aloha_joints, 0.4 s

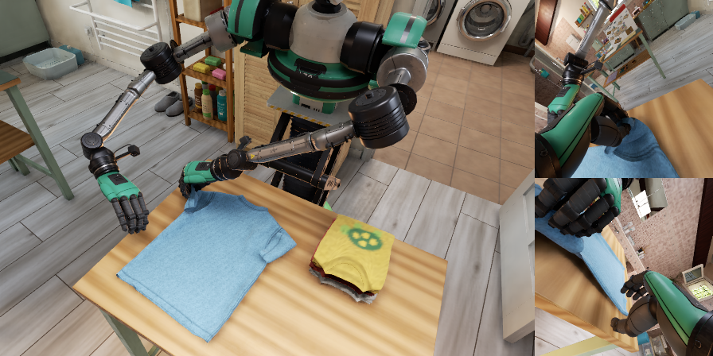R joints 57 50 -61 63 135 -54 -111, 600 -239 55, 40 32 -86, 7 92 38, 50, tips 15 15 125, 21 79 125, 4 80 125, -13 80 122, -28 82 109. L joints 99 6 -125 91 50 -6 45, 415 -184 46, 4 -23 -97, -21 95 -23, 0, tips 17 -46 122, 22 -59 126, 3 -54 124, -12 -52 122, -28 -53 109. Torso joints 245. Base. Camera 922 263 745, -65 -29 -70, -46 89 6
[1.731, 0.106, -2.182, 1.584, 0.876, -0.110, 0.794, 0.00, 0.017, -0.046, 0.122, 0.022, -0.059, 0.126, 0.003, -0.054, 0.124, -0.012, -0.052, 0.122, -0.028, -0.053, 0.109, 0.987, 0.867, -1.062, 1.106, 2.363, -0.941, -1.937, 0.52, 0.015, 0.015, 0.125, 0.021, 0.079, 0.125, 0.004, 0.080, 0.125, -0.013, 0.080, 0.122, -0.028, 0.082, 0.109, 0.245, 0.000, 0.000, 0.000]

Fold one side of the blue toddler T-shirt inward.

[1.759, 0.107, -2.193, 1.598, 0.893, -0.100, 0.799, 0.00, 0.018, -0.063, 0.114, 0.020, -0.043, 0.120, 0.005, -0.049, 0.122, -0.012, -0.052, 0.122, -0.028, -0.053, 0.109, 0.987, 0.867, -1.063, 1.107, 2.363, -0.940, -1.936, 0.52, 0.015, 0.014, 0.125, 0.021, 0.079, 0.125, 0.004, 0.079, 0.125, -0.013, 0.080, 0.122, -0.028, 0.081, 0.109, 0.245, 0.000, 0.000, 0.000]
